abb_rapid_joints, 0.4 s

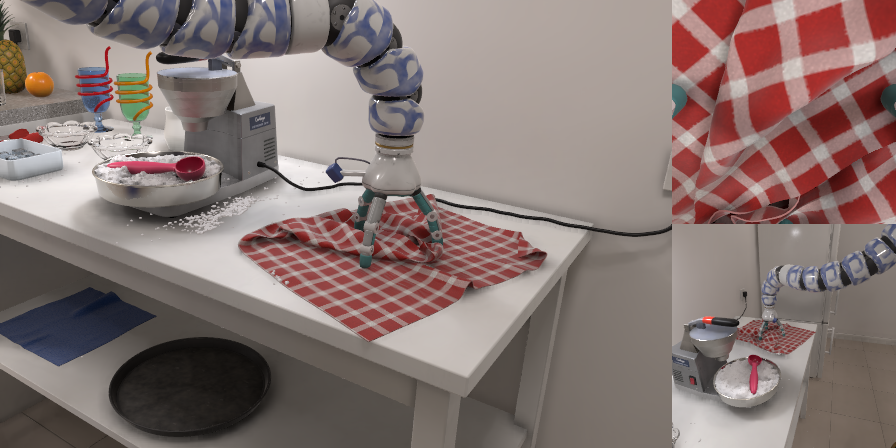R joints 57 9 -23 14 -40 -31 -38, 692 -453 15, 0 0 -100, 100 10 0, 142, tips 0 -81 147, 70 40 146, -70 41 146. Torso joints 827. Camera -137 -893 406, 78 51 -36, 56 -83 3
MoveAbsJ [57.3,9.3,-23.4,13.9,-40.0,-30.7,-38.3], vmax, fine, tool0;
g_MoveTo 142.1;
Set_thumb [0.0,-80.7,146.6];
Set_index [69.8,40.0,145.9];
Set_middle [-70.4,41.1,146.4];
Set_torso [827.1];

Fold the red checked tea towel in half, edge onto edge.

MoveAbsJ [54.1,8.5,-23.7,14.8,-41.9,-31.2,-27.8], vmax, fine, tool0;
Set_thumb [0.0,-81.5,146.0];
Set_index [69.8,41.0,146.9];
Set_middle [-67.9,38.7,148.1];
